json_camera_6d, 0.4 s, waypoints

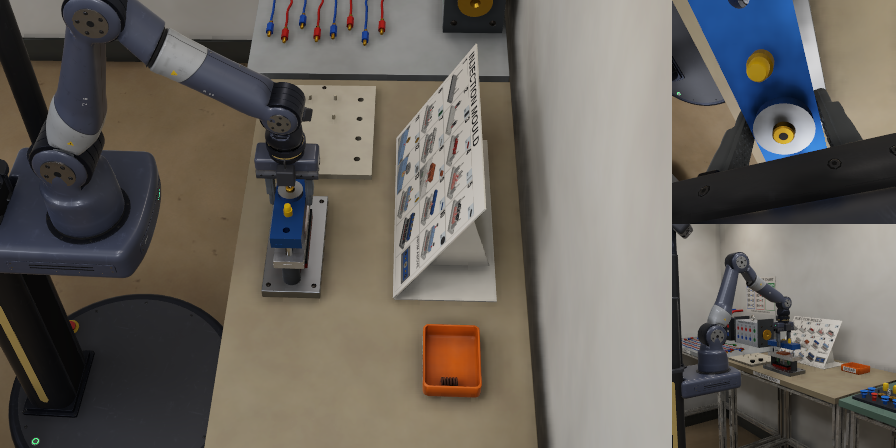R -83 -50 1836, 3 64 77, 100 3 -6, 56. Base. Camera 1523, -4 -64 -77
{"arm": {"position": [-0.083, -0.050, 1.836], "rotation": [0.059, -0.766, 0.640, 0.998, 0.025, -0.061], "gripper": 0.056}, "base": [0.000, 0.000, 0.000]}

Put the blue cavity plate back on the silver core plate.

{"arm": {"position": [-0.082, -0.045, 1.841], "rotation": [0.058, -0.766, 0.640, 0.998, 0.025, -0.061], "gripper": 0.045}, "base": [0.000, 0.000, 0.000]}
